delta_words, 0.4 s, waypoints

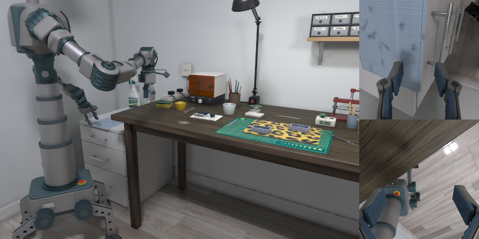R -150 283 1278, 0 100 0, 40 0 -92, 96. L -569 508 1677, 25 89 38, -49 45 -75, 48. Base. Camera 1151, 0 29 96, 100 0 0

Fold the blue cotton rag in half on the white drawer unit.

R right 1 L left 6 down 30 near 4 tipaway 23 tipright 15 close 1 B500500500
